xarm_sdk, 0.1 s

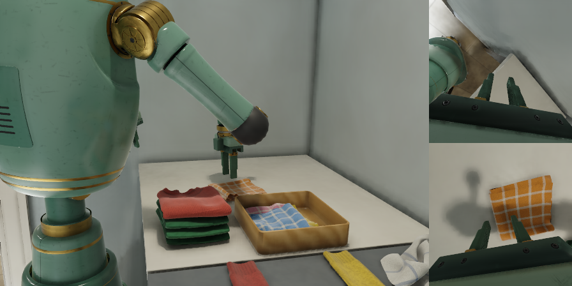R 401 -280 842, -2 -7 -100, -61 -79 7, 45. L 374 88 887, 30 0 -95, 91 -30 29, 30. Base. Camera -654 -786 1222, 86 46 -24, 47 -88 1
right.set_servo_cartesian([400.8, -280.3, 842.2, 176.0, -1.4, -37.9])
right.set_gripper_position(350)
left.set_servo_cartesian([374.4, 88.0, 887.1, 163.1, -5.4, 73.5])
left.set_gripper_position(230)
base.move(0.0, 0.0, 0.0)

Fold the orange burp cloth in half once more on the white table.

right.set_servo_cartesian([400.9, -277.7, 828.6, 176.0, -1.4, -38.0])
